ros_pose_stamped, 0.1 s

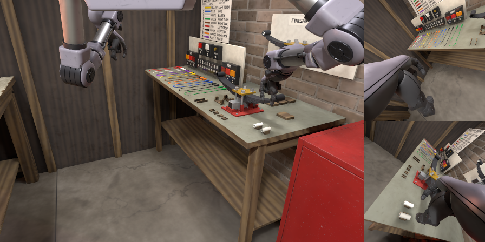R 322 -390 1016, 6 -8 -99, 91 41 2, 21, tips 15 22 125, 23 72 126, 5 43 74, -11 40 66, -27 37 60. L 441 299 1143, 0 0 -100, -100 1 0, 38, tips 15 -10 115, 24 -82 117, 5 -43 74, -11 -40 66, -27 -38 59. Base. Camera -671 -229 1353, 89 18 -41, 19 -98 -1
right_pose: {position: {x: 0.3224, y: -0.3900, z: 1.0164}, orientation: {x: 0.544, y: 0.837, z: -0.018, w: 0.050}}
right_gripper: {position: 0.0212}
right_thumb: {thumb_x: 0.0152, thumb_y: 0.0216, thumb_z: 0.1246}
right_index: {index_x: 0.0227, index_y: 0.0722, index_z: 0.1257}
right_middle: {middle_x: 0.0050, middle_y: 0.0434, middle_z: 0.0743}
right_ring: {ring_x: -0.0113, ring_y: 0.0399, ring_z: 0.0662}
right_little: {little_x: -0.0270, little_y: 0.0375, little_z: 0.0595}
left_pose: {position: {x: 0.4407, y: 0.2992, z: 1.1433}, orientation: {x: -0.705, y: 0.709, z: 0.000, w: 0.001}}
left_gripper: {position: 0.0379}
left_thumb: {thumb_x: 0.0155, thumb_y: -0.0100, thumb_z: 0.1149}
left_index: {index_x: 0.0240, index_y: -0.0824, index_z: 0.1167}
left_middle: {middle_x: 0.0050, middle_y: -0.0433, middle_z: 0.0739}
left_ring: {ring_x: -0.0113, ring_y: -0.0401, ring_z: 0.0658}
left_little: {little_x: -0.0271, little_y: -0.0379, little_z: 0.0590}
base: {forward: 0.0000, left: 0.0000, turn_left: 0.000}

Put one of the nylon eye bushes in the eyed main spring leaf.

right_pose: {position: {x: 0.3225, y: -0.3871, z: 0.9544}, orientation: {x: 0.542, y: 0.839, z: -0.018, w: 0.048}}
right_gripper: {position: 0.0139}
right_thumb: {thumb_x: 0.0152, thumb_y: 0.0286, thumb_z: 0.1236}
right_index: {index_x: 0.0217, index_y: 0.0642, index_z: 0.1247}
right_middle: {middle_x: 0.0050, middle_y: 0.0434, middle_z: 0.0733}
right_ring: {ring_x: -0.0113, ring_y: 0.0399, ring_z: 0.0652}
right_little: {little_x: -0.0273, little_y: 0.0375, little_z: 0.0591}
left_pose: {position: {x: 0.4410, y: 0.2995, z: 1.1434}, orientation: {x: -0.705, y: 0.709, z: 0.000, w: 0.001}}
left_gripper: {position: 0.0376}
left_thumb: {thumb_x: 0.0155, thumb_y: -0.0099, thumb_z: 0.1149}
left_index: {index_x: 0.0237, index_y: -0.0824, index_z: 0.1167}
left_middle: {middle_x: 0.0050, middle_y: -0.0431, middle_z: 0.0740}
left_ring: {ring_x: -0.0114, ring_y: -0.0400, ring_z: 0.0659}
left_little: {little_x: -0.0274, little_y: -0.0378, little_z: 0.0588}
base: {forward: 0.0001, left: 0.0000, turn_left: 0.000}
